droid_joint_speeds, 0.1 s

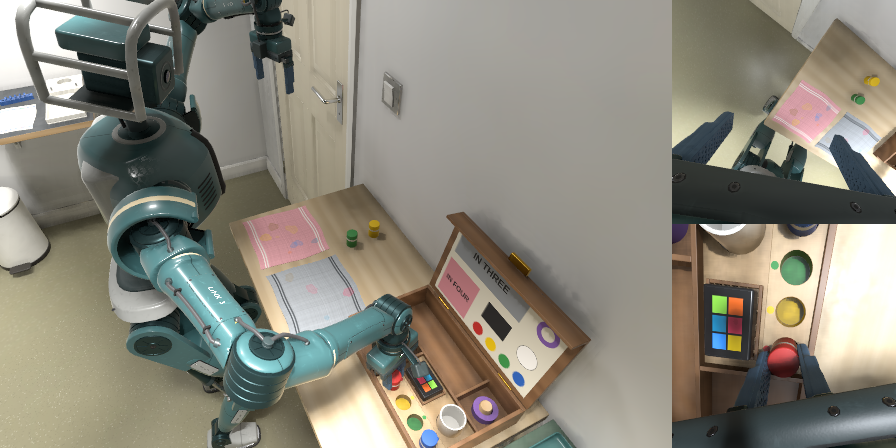R joints 95 70 -120 97 -100 65 -88, 440 -431 51, 7 -12 -99, -88 -48 0, 30. L joints 146 59 -110 111 -54 106 -98, 342 269 412, 1 0 -100, 50 -87 0, 110. Torso joints 406. Base. Camera 193 -824 944, 20 69 -70, 96 -28 0

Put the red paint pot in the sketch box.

[-0.04, -0.02, -0.01, -0.03, 0.00, -0.04, 0.00, 0.84, -0.01, -0.01, 0.00, -0.01, 0.00, 0.00, 0.00, 0.00, 0.000, 0.000, 0.000, 0.00]
